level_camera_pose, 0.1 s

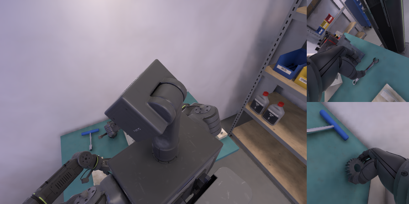R -325 960 638, 1 100 0, -40 0 91, 55, tips 13 8 105, 17 75 105, 3 76 105, -10 69 102, -23 70 92. L -237 849 325, 3 100 1, -99 3 -15, 27, tips 13 -19 105, 18 -59 105, 3 -59 106, -10 -59 102, -24 -61 92. Base. Camera 976, -3 72 70, 100 4 0
R419740410501600500460500591055t500500500i500500500m500500500r500500500l500500500 L441712331503600501401503485027t500500500i500500500m500500500r500500500l500500500 B500500500

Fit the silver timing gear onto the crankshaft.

R419739410501600500460500592040t501537490i499477497m501486498r500495500l500500501 L441711331503600501401503485027
